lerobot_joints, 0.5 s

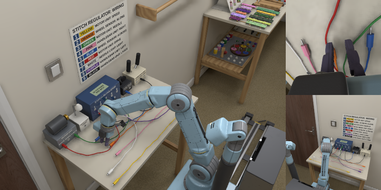R joints -2 19 24 101 -9 64 -86, 495 215 890, 1 27 -96, 100 -2 0, 20. Torso joints 310. Base. Camera -134 749 1939, 44 -59 -67, -80 -59 -1
{"j1.pos": -2.0, "j2.pos": 19.0, "j3.pos": 23.8, "j4.pos": 101.0, "j5.pos": -9.3, "j6.pos": 64.2, "j7.pos": -86.1, "grip.pos": 28, "t1.pos": 310.5, "forward.pos": 0.0, "left.pos": 0.0, "turn_left.pos": 0.0}

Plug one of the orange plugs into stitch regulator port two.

{"j1.pos": -2.5, "j2.pos": 19.9, "j3.pos": 23.8, "j4.pos": 102.0, "j5.pos": -8.6, "j6.pos": 61.8, "j7.pos": -85.1, "grip.pos": 28, "t1.pos": 310.5, "forward.pos": 0.0, "left.pos": -0.2, "turn_left.pos": 0.0}
